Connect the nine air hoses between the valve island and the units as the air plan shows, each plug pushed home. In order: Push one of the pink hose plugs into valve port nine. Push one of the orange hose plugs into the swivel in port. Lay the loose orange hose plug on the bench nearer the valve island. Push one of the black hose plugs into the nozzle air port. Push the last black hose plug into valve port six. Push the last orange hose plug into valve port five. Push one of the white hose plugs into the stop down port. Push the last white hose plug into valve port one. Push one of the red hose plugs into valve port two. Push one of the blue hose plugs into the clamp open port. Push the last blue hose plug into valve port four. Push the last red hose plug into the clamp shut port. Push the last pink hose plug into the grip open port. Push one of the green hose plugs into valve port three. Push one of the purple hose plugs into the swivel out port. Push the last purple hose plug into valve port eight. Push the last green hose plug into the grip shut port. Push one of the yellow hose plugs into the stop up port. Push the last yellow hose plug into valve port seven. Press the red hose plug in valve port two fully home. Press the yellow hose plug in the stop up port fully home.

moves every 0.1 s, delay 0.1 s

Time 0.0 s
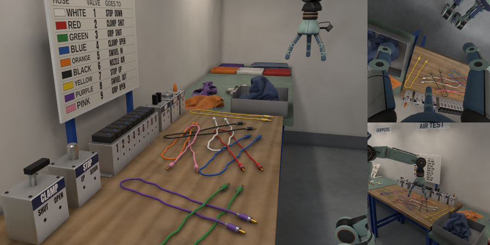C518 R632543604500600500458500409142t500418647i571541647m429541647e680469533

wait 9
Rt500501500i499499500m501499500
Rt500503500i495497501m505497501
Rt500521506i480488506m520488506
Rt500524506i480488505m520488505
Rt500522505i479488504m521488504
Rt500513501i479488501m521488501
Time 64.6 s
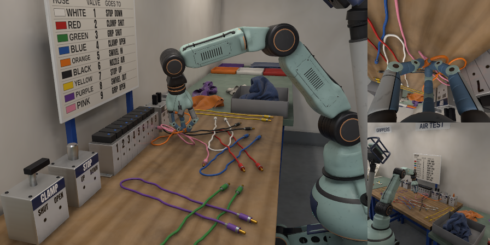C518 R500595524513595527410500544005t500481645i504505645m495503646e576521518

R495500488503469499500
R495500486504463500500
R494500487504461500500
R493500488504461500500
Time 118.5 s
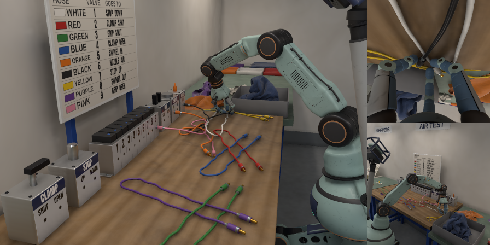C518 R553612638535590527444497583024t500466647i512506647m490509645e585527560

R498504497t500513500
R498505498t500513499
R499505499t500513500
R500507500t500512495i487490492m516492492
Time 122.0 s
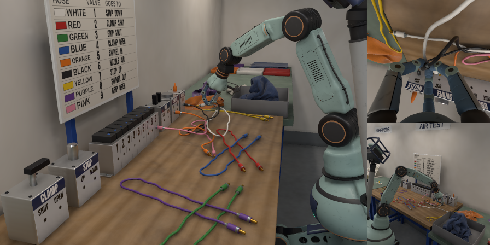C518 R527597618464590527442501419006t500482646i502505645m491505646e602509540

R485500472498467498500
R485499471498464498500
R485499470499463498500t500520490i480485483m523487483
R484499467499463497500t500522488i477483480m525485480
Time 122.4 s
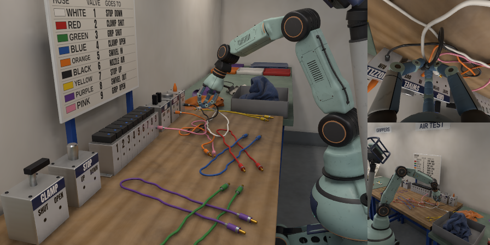C518 R521597605459591505490500401006t500482646i502505645m491505646e600510541

R483499464499464497500t500524486i475482476m528484477
R482500458500471498500i476482477
R481500450500478499500
R481500446500482499500t500519490i482486484m522488484
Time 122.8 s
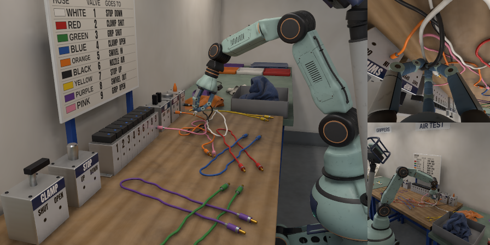C518 R513597586465593488534500406005t500482646i502505645m491504646e597511539

R481501449499485500500t500518492i483487486m521489486
R482502454499488500500t500518491
R484502459499490500500t500520490i480485483m523487483
R489501470499493500500t500523488i477485480m525486481
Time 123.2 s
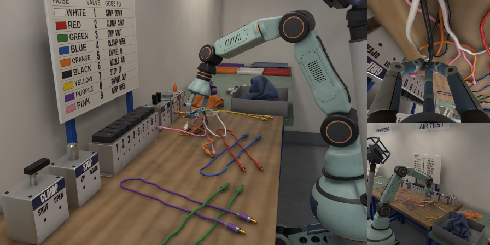C518 R506597565468593481551500414005t500482647i503503645m492505646e596511535

R494500482t500524486i475484478m526485479
R498500492i476485478
Rt500518491i482488486m519488486
Rt500517492i483489487m518489488
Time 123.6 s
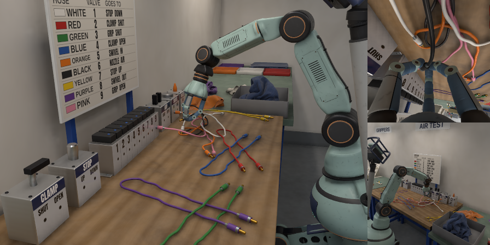C518 R504597560469593480554500416005t500482647i503504645m492505646e596510534

Rm518489487
hold
hold
R496501489500498501500
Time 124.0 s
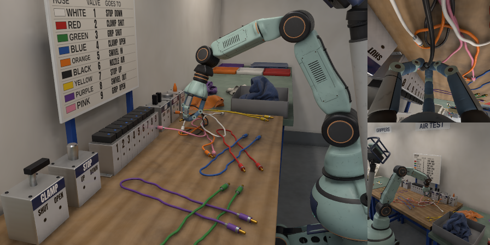C518 R504597560469593479554499416005t500481647i503504645m492505646e596510534

R492501478500496501500i484489487
R491501474500495501500m517490488
R491502474499495501500
R491502474499495501500
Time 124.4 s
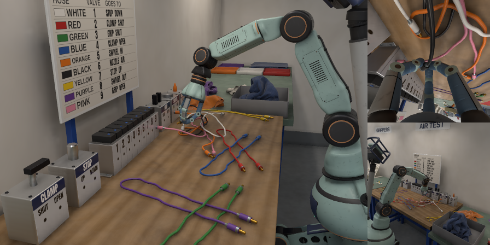C518 R501598552469592478558500419006t500481647i503503645m493505646e595510533

R491502476499495500500
R495501485500497500500i483489487m517489488
hold
hold
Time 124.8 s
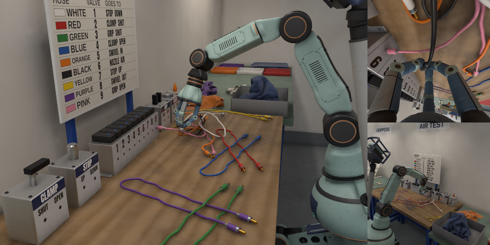C518 R499599543470592476563500422006t500481647i504503645m493505645e594511531

hold
R499500500
hold
R497500492499498500500
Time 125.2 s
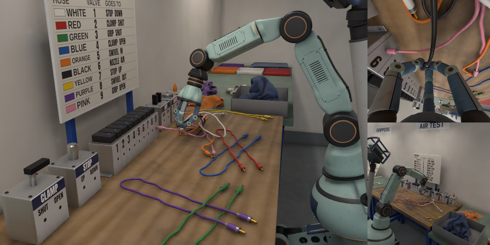C518 R499599544470592475563500422006t500481647i504503645m493505645e594511531

R493501481499496501500
R491502475499495501500
R491502473500494501500
R491502474500494501500
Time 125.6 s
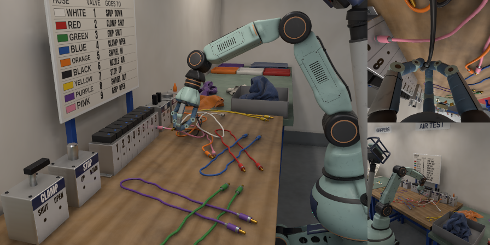C518 R495599534470591472569500427005t500481647i504503645m493505645e592511530

R491503474499494501500t500519490i481488485m519488486
R490503473499494501500t500521489i478486483m521487484
R490503473499493501500t500523487i476485480m524486481
R493502480499495500500t500524487i476485479
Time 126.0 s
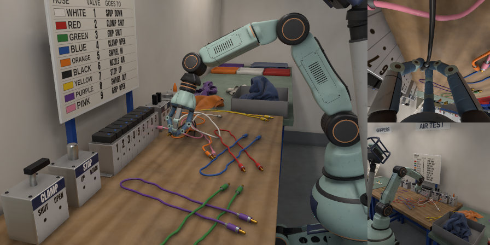C518 R492600523472591469575500434005t500481647i504503645m494505645e589513528

R497501490
hold
hold
hold
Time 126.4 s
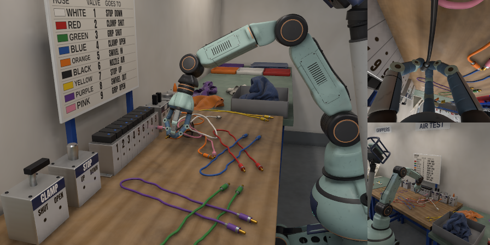C518 R491600521473591468576500435005t500481647i504503645m494505645e588513528

hold
R495501488500497501500
R491503477499494501500
R490504472499494500500
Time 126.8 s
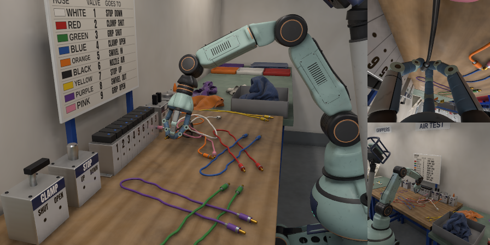C518 R489601516474590466579500439005t500481647i504503645m494505645e586514527

R491504474499494500500
R494502483
hold
hold
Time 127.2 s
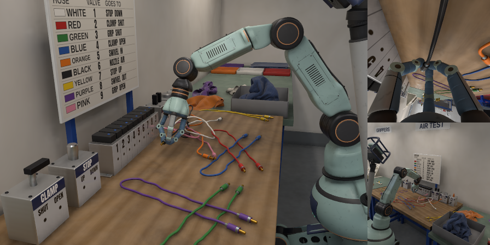C518 R487602509476590464582500443005t500481647i504503645m494505645e584516526

hold
hold
R496501488500497501500
R492502478500494501500
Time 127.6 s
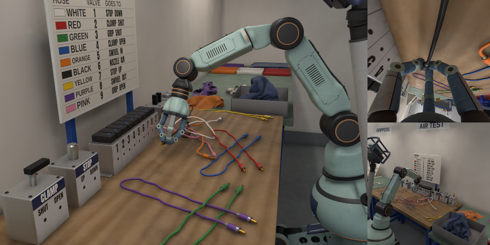C518 R487602508476590464583500444005t500481647i504502645m494505645e583516525

R494502482
hold
R499500498
hold
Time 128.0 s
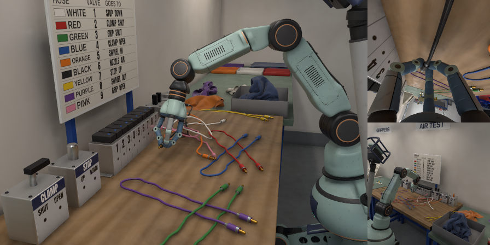C518 R485602504477590463585500447005t500481647i504502645m494505645e581517524

hold
hold
hold
hold
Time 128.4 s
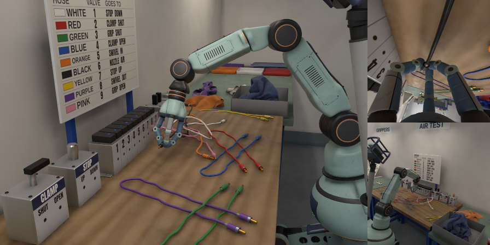C518 R485602503477590463585500447005t500481647i504502645m494505645e581518524

hold
Rm523485481
hold
hold
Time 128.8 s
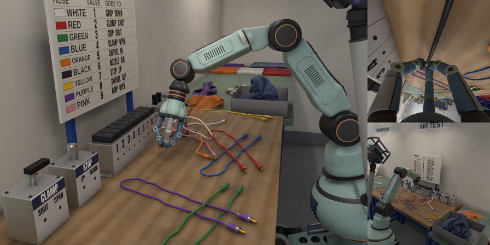C518 R485602503477590463585500447005t500481647i504502645m494505645e581518524

hold
hold
hold
hold
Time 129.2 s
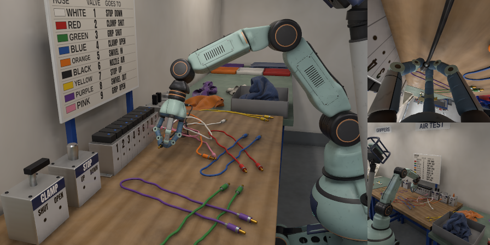C518 R485602503477590463585500447005t500481647i504502645m494505645e581518524

hold
hold
hold
hold
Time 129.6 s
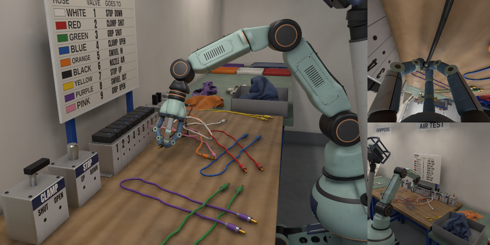C518 R485602503477590463585500447005t500481647i504502645m494505645e581518524

hold
hold
hold
hold
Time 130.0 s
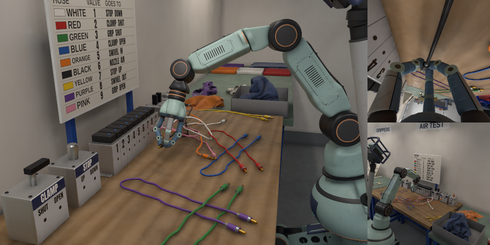C518 R485602503477590463585500447005t500481647i504502645m494505645e581518524

hold
hold
hold
hold
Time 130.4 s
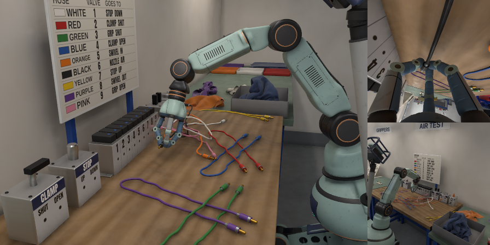C518 R485602503477590463585500447005t500481647i504502645m495505645e581518524

hold
hold
hold
hold
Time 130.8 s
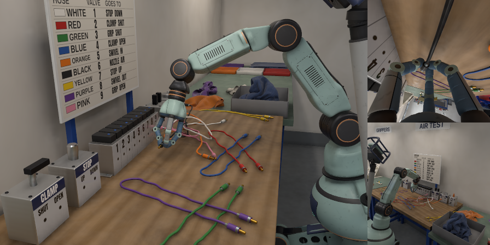C518 R485602503477590463585500447005t500481647i504502645m495505645e581518524

hold
hold
hold
hold
hold
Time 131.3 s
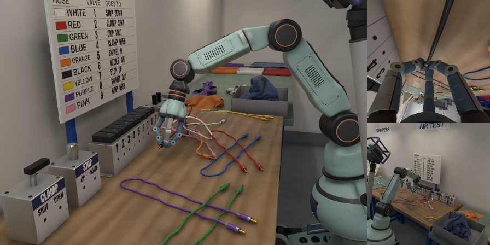C518 R485602503477590463585500447005t500481647i504502645m495505645e581518524

hold
hold
hold
hold
hold
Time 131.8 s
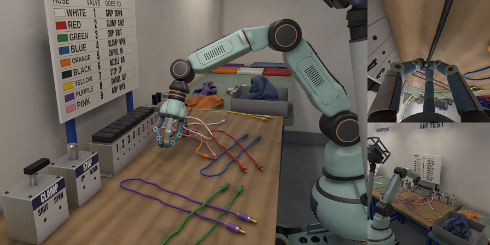C518 R485602503477590463585500447004t500481647i504502645m495505645e581518524

hold
hold
hold
hold
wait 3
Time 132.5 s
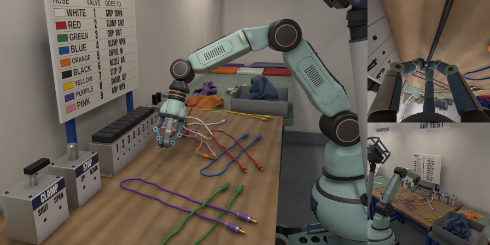C518 R485602503477590463585500447004t500481647i504502645m495505645e581518524

hold
hold
hold
hold
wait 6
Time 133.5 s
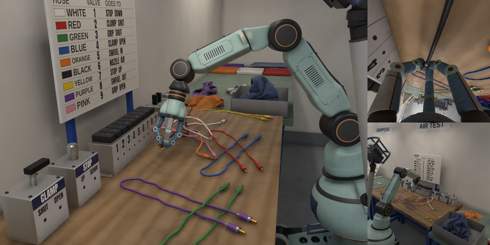C518 R485602503477590463585500447004t500481647i504502645m495505645e581518524

hold
hold
R500493501499502500500
R500486504499506500500
R501484508500516500500
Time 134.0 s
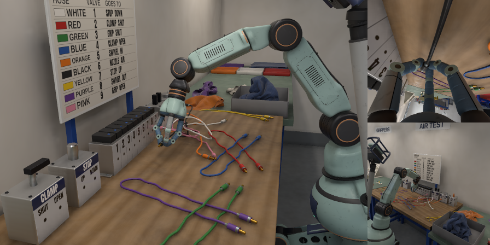C518 R485600504475590463583500444004t500481647i504502645m495505645e583516524

R501485512500526500500
R500488514500531500500
R499492515500532500500
R498496514500530501500
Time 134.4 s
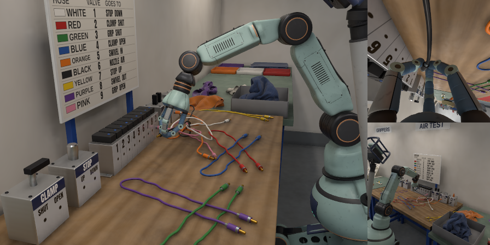C518 R485595510462590476552499415004t500481647i504502645m495505645e591512524

R498498513500528501500
R497501512500527501500
R496502512500526501500
R495505513500524500500
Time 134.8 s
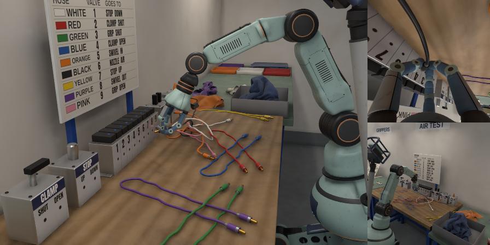C518 R483595516455589493515499401004t500481647i504502645m495505645e593510523

R493508514500523500500
R489514514500521501500
R488519513500517501500
R490518509500509500500t500522488i477488482m520487484
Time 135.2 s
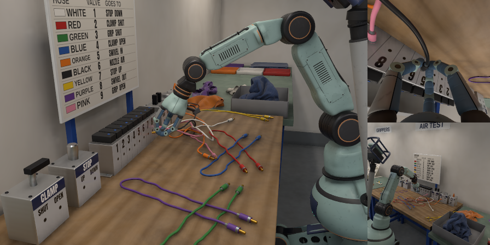C518 R480599522454589505487499401004t500481647i504502645m495505645e590512522

R493513505t500520489i479488484m518488486
R496506502501501500500t500519491i481489486m517489488
hold
Rt500519490m517488487
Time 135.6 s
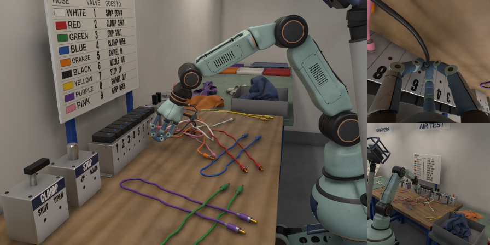C518 R477604524455589508482500402005t500481647i504502645m494505645e585515522

Rt500518491i482490487m516489488
hold
Rm515489489
hold
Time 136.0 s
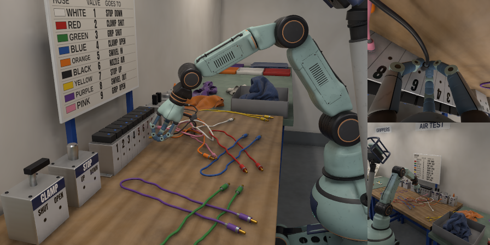C518 R477604524455589508482500402005t500481647i504502646m494505645e585515522

hold
hold
R499501497500505502500
R498503495501509504500
R498503494501511505500
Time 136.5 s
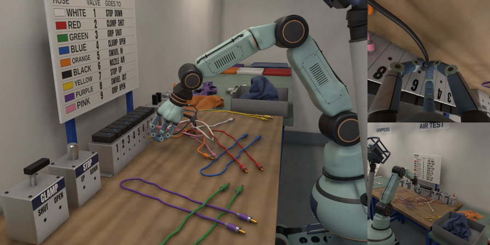C518 R477604523453587512476500403005t500481647i504502645m494505645e585515521

R498503494502511505500
R498503494502511505500
R498503495501511504500i481490486m516489488
R499502497501507503500i483490487m515489489
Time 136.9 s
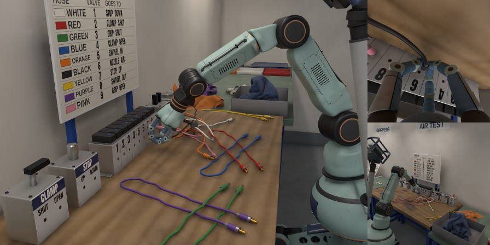C518 R476605521449584522460499408005t500481647i504502645m494505645e584515519

Ri481490486m516489488
R500501500500500500500t500521489i479488484m519487486
Rt500523487i477487481m521486483
R499500500t500524487i476486480m522485482
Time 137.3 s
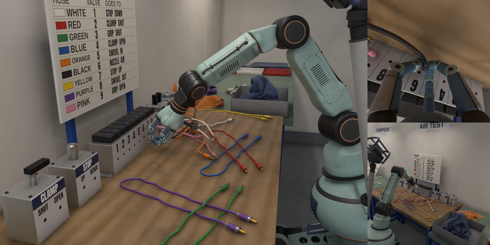C518 R476606521449583523458499409005t500481647i505502645m495505645e584515519

hold
hold
Ri475487480
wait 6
R498498501500502500500
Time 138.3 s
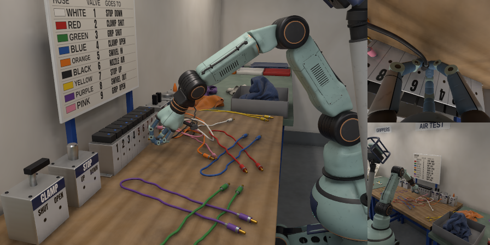C518 R476606521449583523459499409005t500481647i505502645m495505645e584515519

R496495503500504501500
R496496503500504501500
R496498502
R496499502500501500500
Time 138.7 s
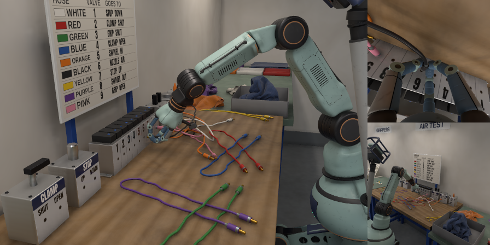C518 R474604522449583525455499411005t500481647i505502645m495505645e583516518

R496500502
R496500501
R496501500
R496501500
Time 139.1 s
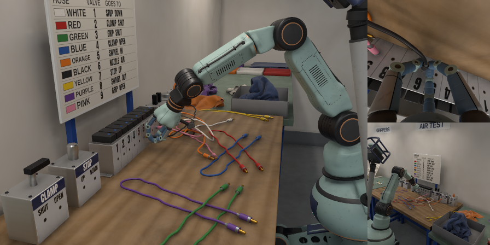C518 R472604522449583525454499411005t500481647i505502645m495505645e582517518

R497501501
R497500501
R496500501
hold
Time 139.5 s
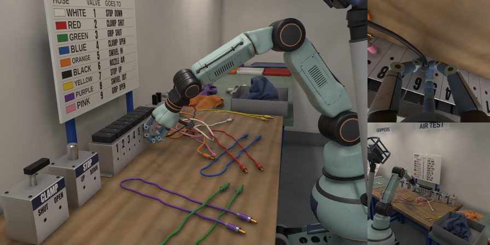C518 R471604523449583525454499411005t500481647i505502645m495505645e581517518

hold
hold
hold
R495500501
R491500502
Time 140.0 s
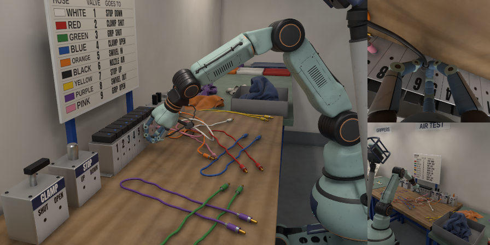C518 R471604523449583525454499411005t500481647i505502645m495505645e580518518

R489500503
R489499503i475487480
R489499503m520486483
R489499502
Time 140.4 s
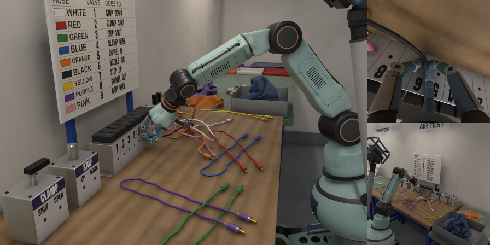C518 R468605524450583525454499411004t500481647i506500645m497504644e578520518

R490499502i473488479
R493499501
R496498500
R499498500
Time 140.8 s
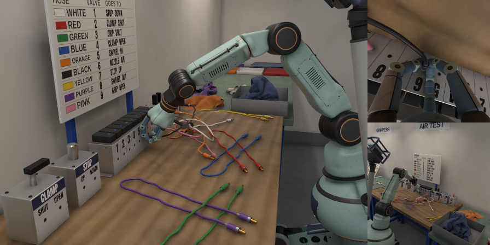C518 R468605524450583525454499411005t500481647i508497646m501503641e578520518

R499498500i472491479
Rm515488486
hold
Rt500523487
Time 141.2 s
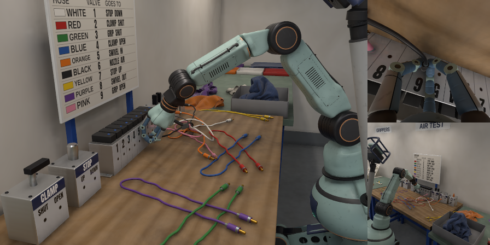C518 R468605524450583525454499411004t500481647i508498646m500504642e578519518

hold
hold
R495498500t500524487m516487486
R490498502i471489478m517486485
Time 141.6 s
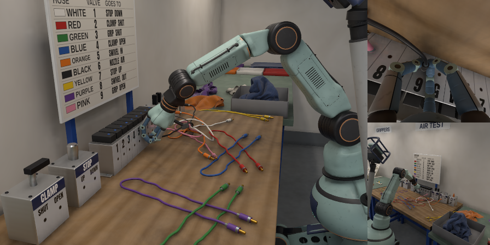C518 R468605524450583525454499411004t500482647i507498646m500504641e578520518

R487498503t500524486i471489477
R485498503i470490477
R485498503i470491478m514487486
R487499503t500525487m513488487
